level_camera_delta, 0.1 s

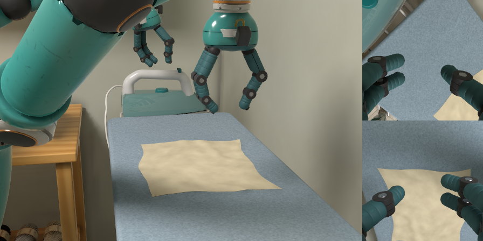R 79 182 691, 0 100 0, -98 0 -19, 40, tips 0 -29 145, 12 28 146, -12 28 146. L -59 184 1157, 32 94 14, 79 -18 -58, 40, tips 0 29 146, 12 -28 147, -12 -28 146. Camera 1245, 0 30 95, 100 0 0

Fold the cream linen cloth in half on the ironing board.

R500500500500500500501t500500500i500500500m500500500 L509496470493484501500t500500500i500500500m500500500
